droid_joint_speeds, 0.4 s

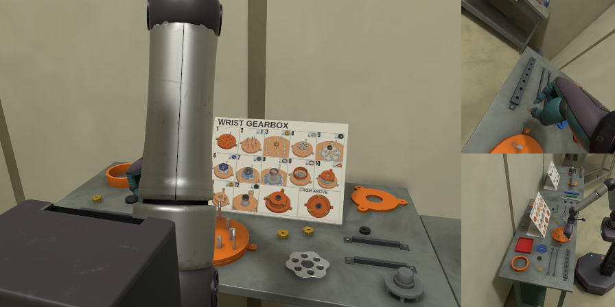R joints -10 27 13 104 44 40 -96, 456 267 148, 1 1 -100, 9 100 1, 0, tips 15 35 124, 17 57 125, 7 44 63, -10 42 56, -22 41 51. Torso joints 715. Base. Camera -259 -172 586, 89 26 -36, 28 -96 -1

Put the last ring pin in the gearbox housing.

[0.48, 0.08, -0.05, 0.15, 0.07, 0.11, -0.51, 1.00, 0.000, 0.000, 0.000, 0.000, 0.000, 0.000, 0.000, 0.000, 0.000, 0.000, 0.000, 0.000, 0.000, 0.000, 0.000, 0.000, 0.000, 0.000, 0.000]
